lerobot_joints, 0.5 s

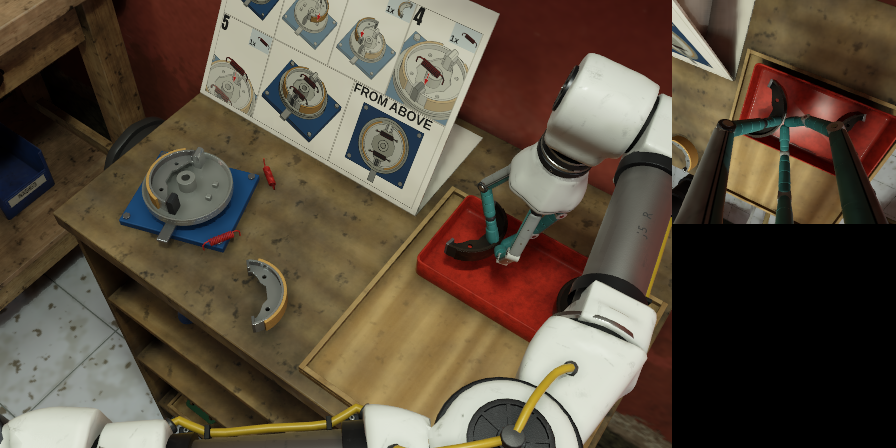R joints 102 65 -93 66 -79 89 -71, 623 -454 75, 6 17 -98, -30 -93 -18, 3, tips 0 -11 200, 5 4 199, -5 4 198. Torso joints 256. Base. Camera 43 -523 858, 52 28 -81, 47 -88 0
{"j1.pos": 102.5, "j2.pos": 64.9, "j3.pos": -93.2, "j4.pos": 65.9, "j5.pos": -79.0, "j6.pos": 88.8, "j7.pos": -70.9, "grip.pos": 2, "thumb_x.pos": 0.0, "thumb_y.pos": -10.7, "thumb_z.pos": 199.6, "index_x.pos": 5.4, "index_y.pos": 4.2, "index_z.pos": 198.7, "middle_x.pos": -5.1, "middle_y.pos": 4.2, "middle_z.pos": 198.2, "t1.pos": 255.8, "forward.pos": 0.0, "left.pos": 0.0, "turn_left.pos": 0.0}

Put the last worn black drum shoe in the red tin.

{"j1.pos": 99.8, "j2.pos": 65.1, "j3.pos": -93.3, "j4.pos": 65.8, "j5.pos": -78.5, "j6.pos": 86.2, "j7.pos": -71.7, "grip.pos": 0, "thumb_x.pos": 0.0, "thumb_y.pos": 4.3, "thumb_z.pos": 193.6, "index_x.pos": 2.4, "index_y.pos": -6.9, "index_z.pos": 195.7, "middle_x.pos": -1.9, "middle_y.pos": -5.7, "middle_z.pos": 195.2, "t1.pos": 255.8, "forward.pos": 0.0, "left.pos": -0.2, "turn_left.pos": 0.0}
